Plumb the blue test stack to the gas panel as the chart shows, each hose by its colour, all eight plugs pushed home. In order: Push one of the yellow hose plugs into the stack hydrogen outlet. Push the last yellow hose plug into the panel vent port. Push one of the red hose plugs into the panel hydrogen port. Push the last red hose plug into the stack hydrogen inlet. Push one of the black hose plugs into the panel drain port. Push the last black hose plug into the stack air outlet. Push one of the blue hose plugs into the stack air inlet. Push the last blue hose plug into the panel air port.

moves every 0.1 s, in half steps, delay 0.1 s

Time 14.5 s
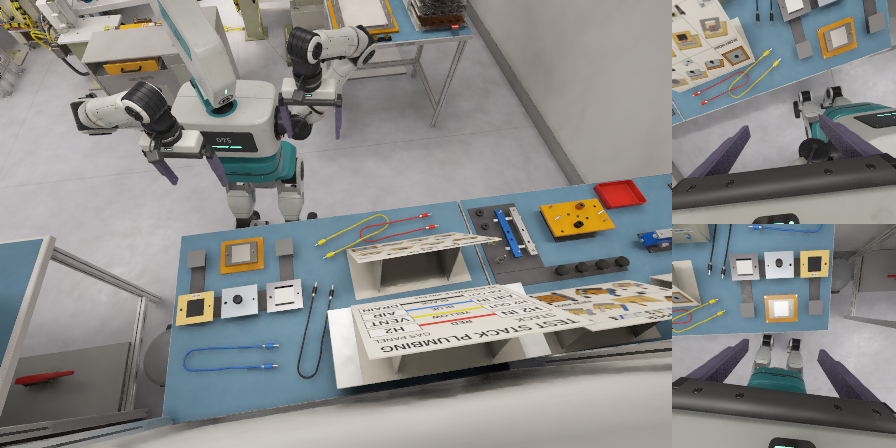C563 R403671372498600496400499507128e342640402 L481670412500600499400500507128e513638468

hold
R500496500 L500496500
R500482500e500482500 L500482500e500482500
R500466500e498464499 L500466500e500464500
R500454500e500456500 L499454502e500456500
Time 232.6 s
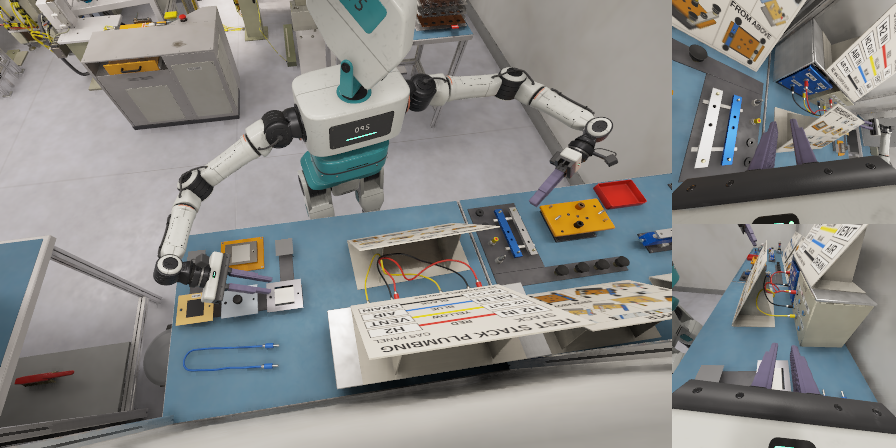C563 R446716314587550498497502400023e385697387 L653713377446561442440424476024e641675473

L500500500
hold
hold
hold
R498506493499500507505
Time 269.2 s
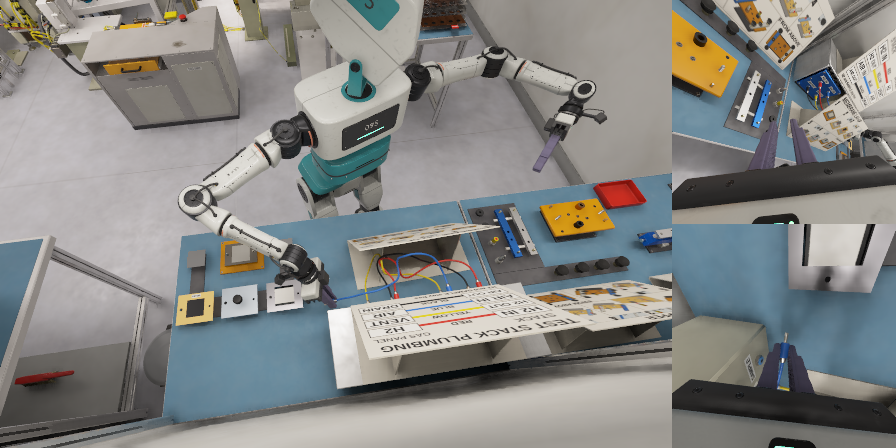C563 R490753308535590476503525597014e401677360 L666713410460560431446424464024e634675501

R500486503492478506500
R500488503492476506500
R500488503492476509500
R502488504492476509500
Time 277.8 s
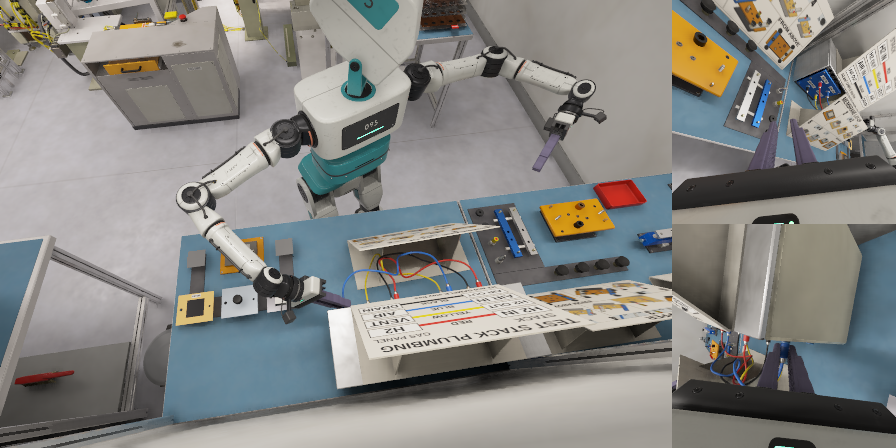C563 R502733301576564487435576493014e400677361 L666713411460560431446424464024e634675501

R504500473
hold
hold
R502502488498502499500
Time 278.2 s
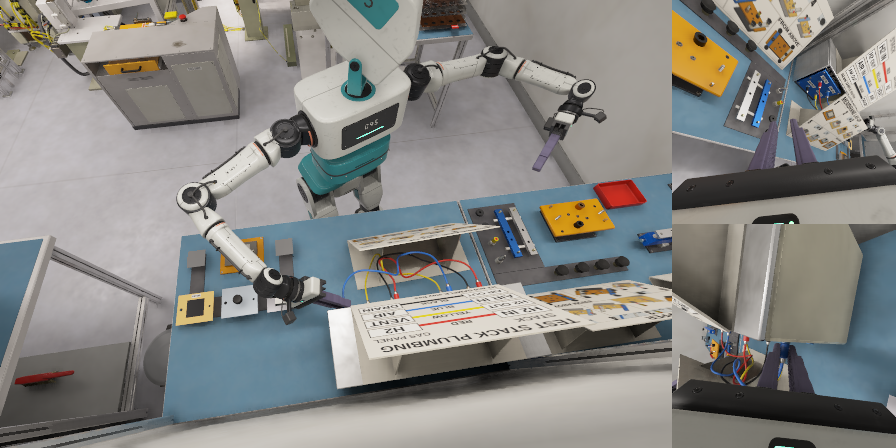C563 R502733301576564488435576493014e400677360 L666713411460560431446424464024e634675501

R503500484496504499500
R504500485
R503500490
R502500494
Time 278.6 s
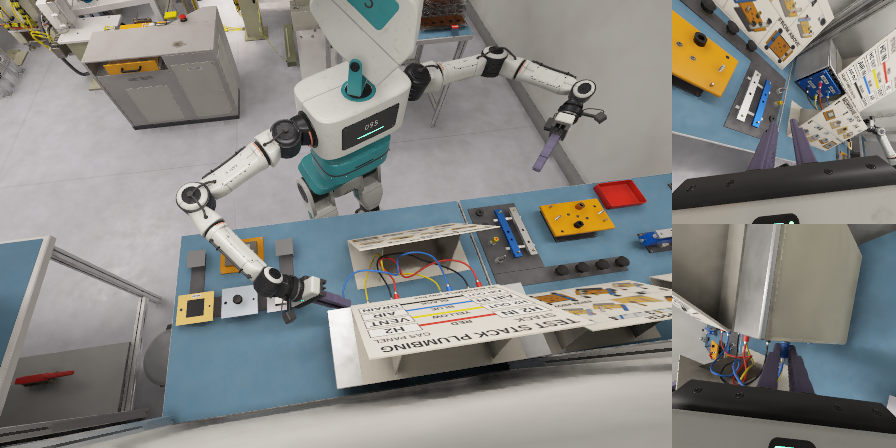C563 R502733301576564487435576493014e400677361 L666713410460560431446424464024e634675501

R501500498
R502500504
R501500508
hold
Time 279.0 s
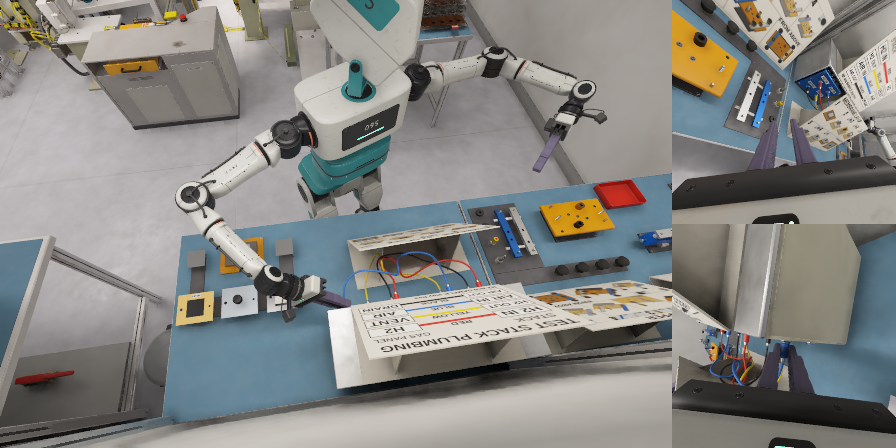C563 R502733301576564485435576493014e399677362 L666713410460561431446424464024e634675501

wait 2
R499500507500498500515
R501500506500498500514
hold
R499498502
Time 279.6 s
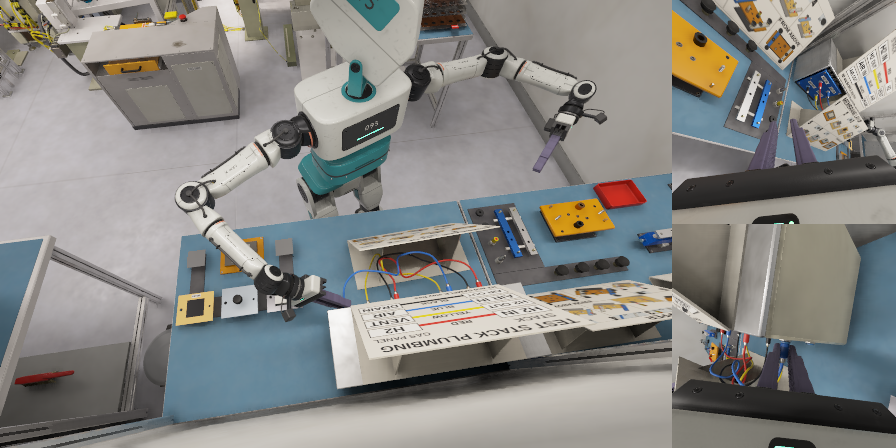C563 R502733302576563485435576493023e399677362 L666713410460561431446424464024e634675501

R498500496
hold
R501500498
hold
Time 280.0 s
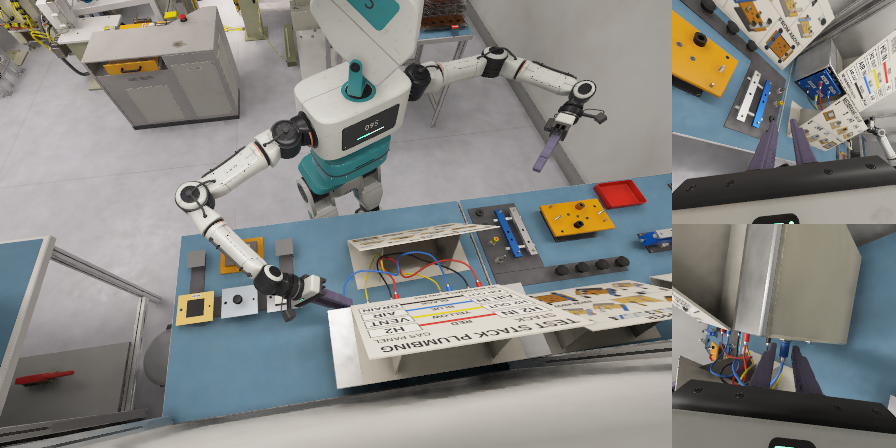C563 R502733301576563485435576492028e399677362 L666713410460561431446424464024e634675501

hold
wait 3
R487490503 L500500500500500500540
R474480507 L500500500500500500540
R458468510 L500500500500500500540
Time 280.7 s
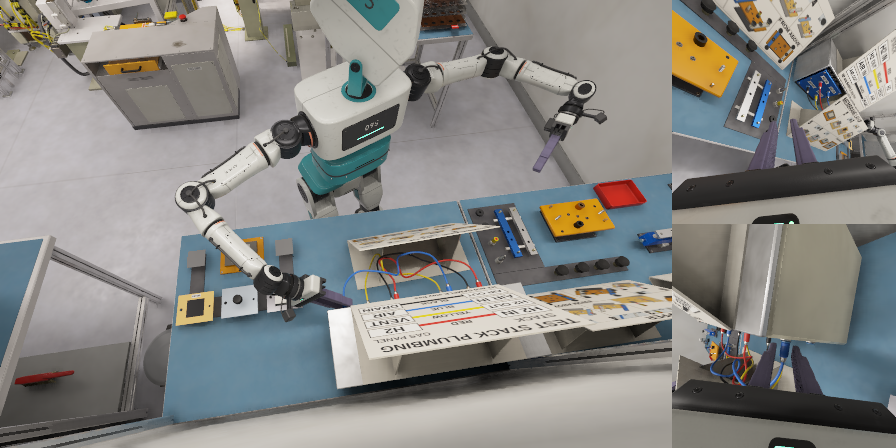C563 R501732301576563485435576492028e398677362 L666713410460561431446424464024e634675501

R451458512 L500500500500500500540
R448456516 L500500500500500500540
R445458522500498500540 L500500500500500500540
R446458525500498500540 L500500500500500500540
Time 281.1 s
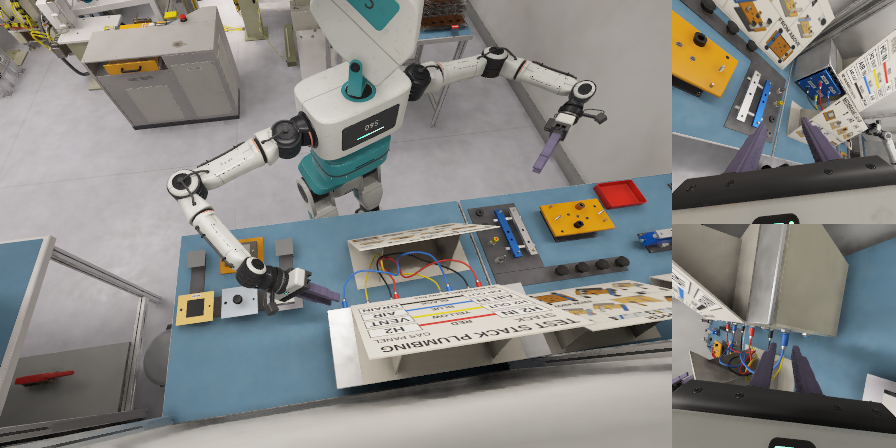C563 R491724304576563485435576492028e393673370 L666713410460560431446424464064e634675501

R449460528501500498540 L500500500500500500540
R446464528501500498540 L500500500500500500524
R443466531502498501540
R442470530502498501540
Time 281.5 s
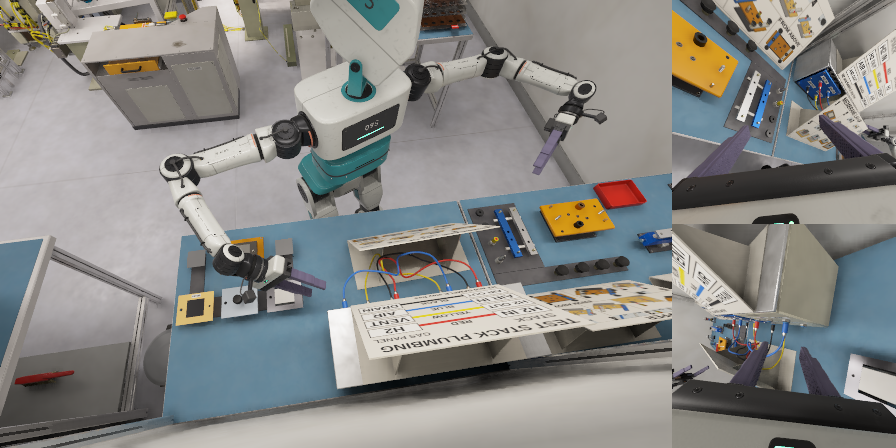C563 R479715310576563485436576492068e387670381 L666713410460560431446424464128e634675501

R442472527500500500540e484498551
R443470528500500500540
R445472530500500500540
R454476524
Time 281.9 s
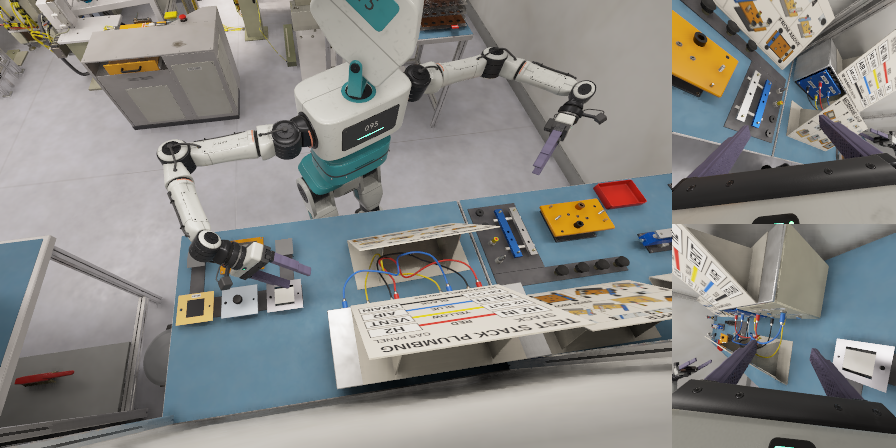C563 R466709316576563485435576492108e383669393 L666713410460560431447424464128e634676501

R468484517
R484492507
hold
hold
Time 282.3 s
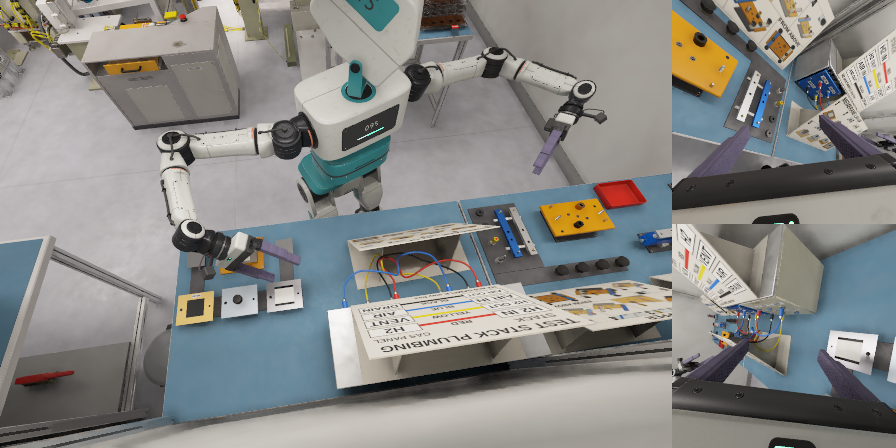C563 R458705320576563485435576492127e382668399 L666713410460560431446424464128e634676501

hold
hold
hold
hold
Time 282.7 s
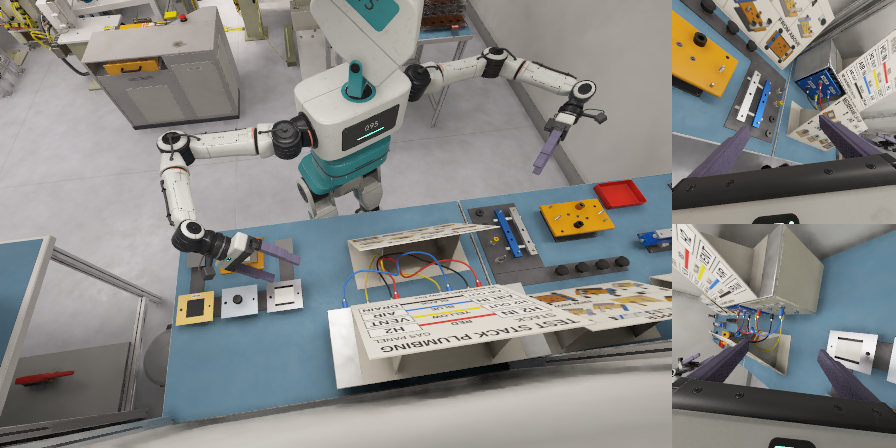C563 R459705320576563485435576492127e382668399 L666713410460560431446424464128e634676501

hold
hold
hold
hold
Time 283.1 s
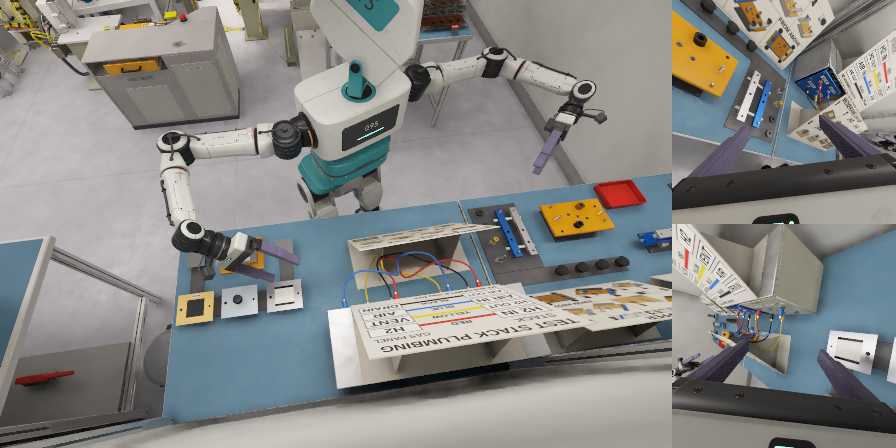C563 R459705320576563485435576492127e382668399 L666713410460560431446424464128e634676501

done
